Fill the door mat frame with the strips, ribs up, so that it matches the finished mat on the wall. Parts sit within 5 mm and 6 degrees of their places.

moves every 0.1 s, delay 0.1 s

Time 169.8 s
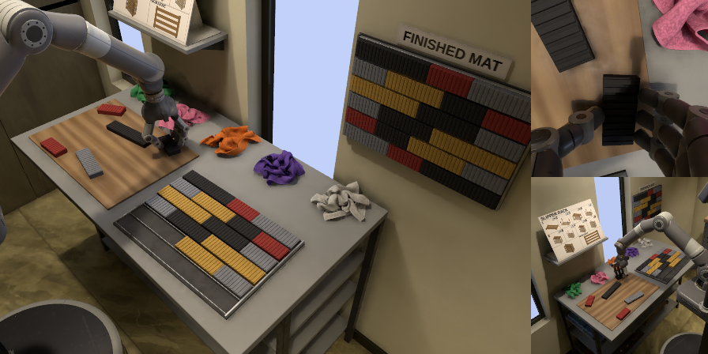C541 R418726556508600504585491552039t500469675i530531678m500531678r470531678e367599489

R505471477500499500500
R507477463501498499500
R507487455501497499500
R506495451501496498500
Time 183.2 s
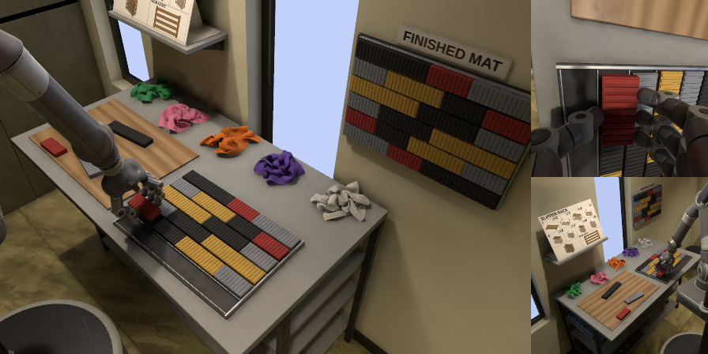C541 R414722475520596521563471572039t500468675i530530678m500530678r470531678e361569432

R501515499
R502518499500500501500
R502515498
R501508497
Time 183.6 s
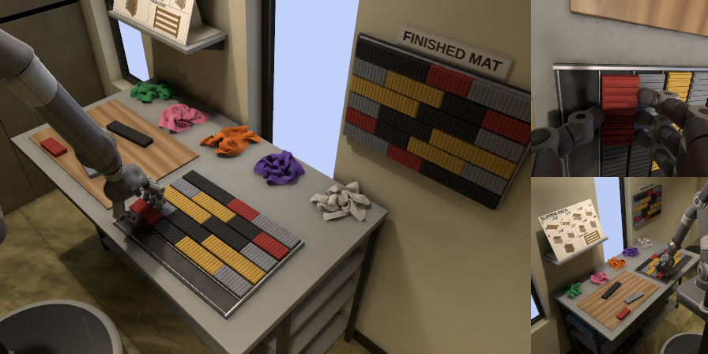C541 R414728475519596521563472572039t500468675i530530678m500530678r470531678e366572433

R499503497
hold
hold
Rt500512497i500492498m500492498r500493498
R499502498t500501500i500499500m500499500r500499500
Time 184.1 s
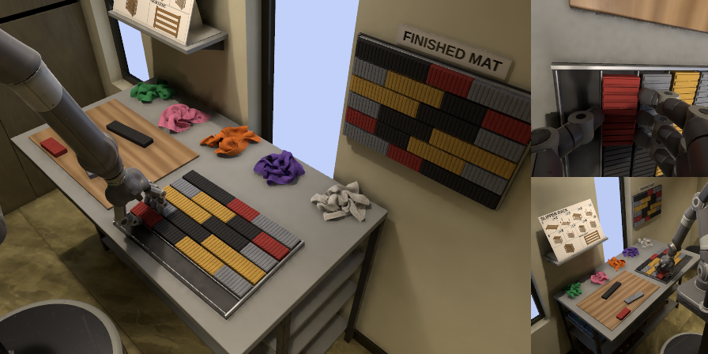C541 R414730474519596522563471572039t500468675i530530678m500530678r470531678e368574433

Rt500499500i500501500m500501500r500501500
Rt500497500i500502500m500502500r500502500
Rt500496500i500503500m500503500r500503500
Rt500492500i500506500m500506500r500506500
